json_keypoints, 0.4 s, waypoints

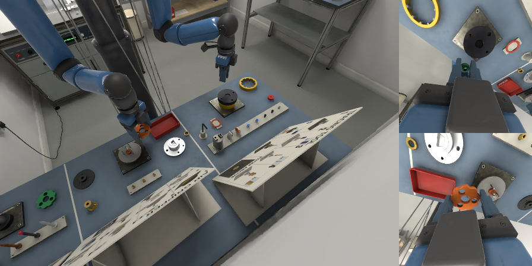R 367 -97 104, 0 0 -100, 48 -88 -1, 65. L 341 330 132, 0 0 -100, 50 -87 0, 21. Base. Camera 862 -121 680, -50 28 -82, 56 83 -5
{"right": {"points": [367.8, -97.9, 223.7, 346.7, -60.0, 104.0, 387.9, -134.8, 103.5]}, "left": {"points": [341.7, 329.9, 251.7, 351.6, 312.2, 131.6, 331.3, 347.7, 131.7]}, "base": [0.0, 0.0, 0.000]}

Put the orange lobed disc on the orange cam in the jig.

{"right": {"points": [379.9, -176.4, 216.6, 366.7, -141.0, 96.6, 391.3, -212.4, 96.6]}, "left": {"points": [341.6, 329.9, 251.7, 346.3, 321.3, 131.7, 336.4, 338.6, 131.8]}, "base": [0.1, 0.0, 0.000]}
